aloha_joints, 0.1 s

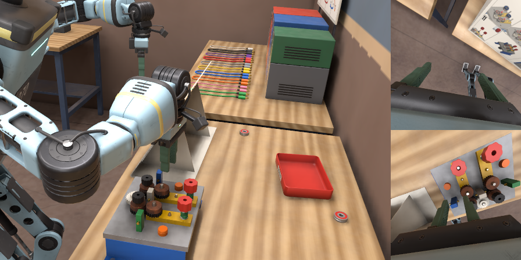R joints 92 43 -66 107 79 -103 84, 482 -218 159, 0 0 -100, -43 -90 0, 34. L joints 114 75 -86 117 -87 95 -137, 412 381 208, 0 0 -100, 0 -100 0, 110. Torso joints 445. Base. Camera 426 -1023 654, 13 89 -45, 99 -12 6
[1.997, 1.311, -1.502, 2.050, -1.512, 1.660, -2.399, 1.00, 1.608, 0.758, -1.155, 1.860, 1.372, -1.800, 1.470, 0.31, 0.445, 0.000, 0.000, 0.000]

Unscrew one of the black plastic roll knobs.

[1.997, 1.311, -1.502, 2.049, -1.512, 1.660, -2.400, 1.00, 1.565, 0.845, -1.126, 2.010, 1.393, -1.806, 1.631, 0.31, 0.445, 0.000, 0.000, 0.000]
